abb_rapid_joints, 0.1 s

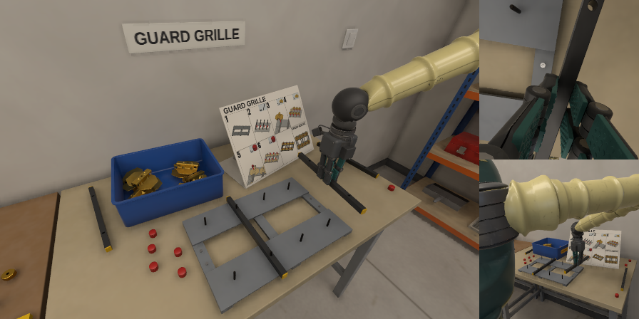R joints 97 19 62 103 91 64 -108, 671 60 117, 1 0 -100, 17 -98 0, 15. Torso joints 750. Base. Camera 214 452 555, 79 -19 -58, -22 -98 1
MoveAbsJ [96.8,19.0,62.2,102.6,90.7,63.8,-108.1], vmax, fine, tool0;
g_MoveTo 14.7;
Set_torso [749.7];
Set_base [0.0,0.0,0.0];

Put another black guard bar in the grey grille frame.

MoveAbsJ [95.9,15.0,63.3,101.2,90.8,64.1,-107.2], vmax, fine, tool0;
g_MoveTo 0.0;
Set_torso [754.9];
